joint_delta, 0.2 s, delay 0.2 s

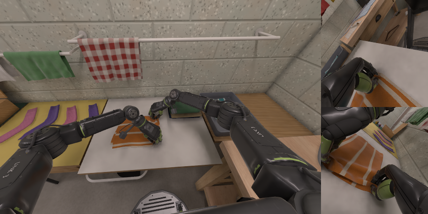R joints 71 21 -88 55 118 -50 -66, 572 -44 12, 2 11 -99, 14 98 11, 1, tips 17 43 120, 21 57 123, 4 61 124, -13 59 121, -27 61 110. L joints 66 24 -87 88 101 -62 -68, 403 -10 14, 6 -3 -100, 52 86 1, 2, tips 16 -43 120, 21 -59 123, 4 -62 124, -13 -61 122, -28 -63 109. Torso joints 435. Base. Head -8 45. Camera 103 -12 587, 70 -10 -71, -14 -99 0

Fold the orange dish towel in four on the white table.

R490494509491505502485499t500508497i499494498m500495499r500497500l500497500 L498503501491502496490498t501493498i500506499m500504500r500502500l500503500 B500500500 E499500
